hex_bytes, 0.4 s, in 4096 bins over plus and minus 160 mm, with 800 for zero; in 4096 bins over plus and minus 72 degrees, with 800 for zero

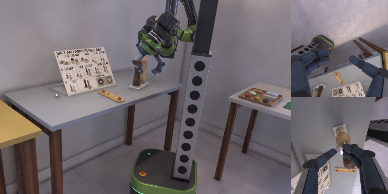R 8 342 1918, 3 100 -2, 83 -3 -56, 16, tips 0 -17 145, 12 16 146, -12 15 147. L 37 292 1095, 0 100 0, -95 0 -32, 42, tips 0 30 129, 12 -29 131, -12 -29 131. Base. Camera 605, 3 35 94, 100 -9 0

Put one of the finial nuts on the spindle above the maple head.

82E8428018137FB7E4FD88008008008008008008008008008047FB7FF800800800AB5800800800800800800800800800800800800
